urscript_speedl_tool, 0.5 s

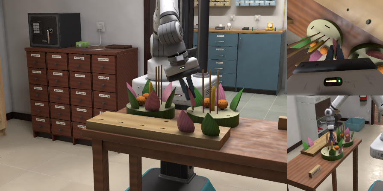R 158 291 1214, 32 95 3, -94 32 -9, 10. Base. Camera 388, 0 23 97, 100 1 0

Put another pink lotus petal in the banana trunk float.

speedl(in_tool([0.000, 0.007, 0.016, 0.00, 0.00, 0.00]), a=5)
rq_move(237)
set_base([0.000, 0.000, 0.000])
